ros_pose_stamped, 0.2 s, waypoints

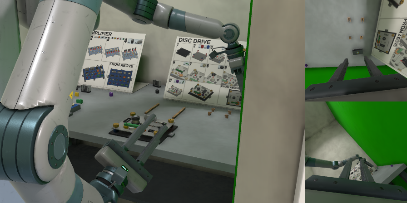R 221 -216 169, 81 36 46, 58 -43 -69, 30. L 766 43 87, 23 -23 -95, 71 70 0, 64. Base. Camera -197 -957 512, 46 83 -31, 88 -48 1
right_pose: {position: {x: 0.2211, y: -0.2163, z: 0.1690}, orientation: {x: -0.505, y: 0.120, z: -0.678, w: 0.521}}
right_gripper: {position: 0.0302}
left_pose: {position: {x: 0.7664, y: 0.0431, z: 0.0867}, orientation: {x: 0.380, y: 0.910, z: -0.065, w: 0.151}}
left_gripper: {position: 0.0637}
base: {forward: 0.0000, left: 0.0000, turn_left: 0.000}

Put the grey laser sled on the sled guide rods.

right_pose: {position: {x: 0.2211, y: -0.2158, z: 0.1692}, orientation: {x: -0.502, y: 0.118, z: -0.679, w: 0.522}}
left_pose: {position: {x: 0.7816, y: 0.0417, z: 0.0687}, orientation: {x: 0.376, y: 0.911, z: -0.062, w: 0.160}}
base: {forward: -0.0003, left: -0.0005, turn_left: 0.000}
